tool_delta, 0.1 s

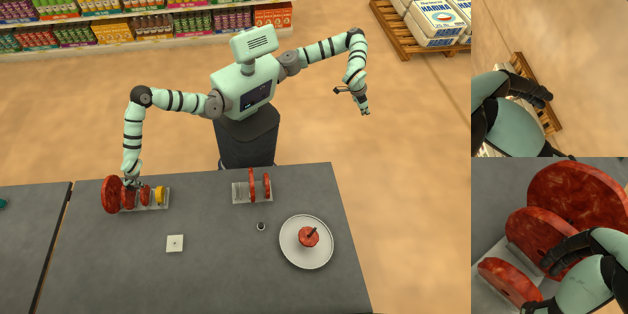R -544 1092 496, 26 97 1, -96 26 -5, 39, tips 13 13 105, 20 65 105, 5 66 105. L 514 914 800, 29 80 53, -46 -36 81, 75, tips 13 4 104, 20 -83 106, 5 -83 105. Base. Camera 2051, -6 86 51, 100 6 0

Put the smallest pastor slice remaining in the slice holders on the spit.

R501500500500500500501t500500500i500500500m500500500 L500500500t500501500m500500500 B500500500
